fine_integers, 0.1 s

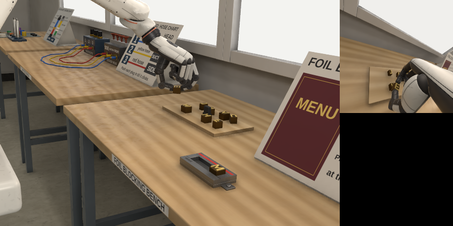R 748 148 78, 4 -1 -100, 78 -62 4, 10, tips 25 44 154, 26 85 156, 9 64 89, -14 60 80, -31 59 73. Camera 52 -937 393, 50 81 -29, 86 -52 3
74816,14785,7848,28080,13494,555,986,2461,4367,15402,2560,8543,15594,923,6424,8931,-1400,6014,7964,-3080,5912,7252

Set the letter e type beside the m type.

72726,9889,8339,29793,9347,236,0,2560,4902,15177,2644,8017,15341,925,6434,8933,-1419,6050,7914,-3022,5908,7257
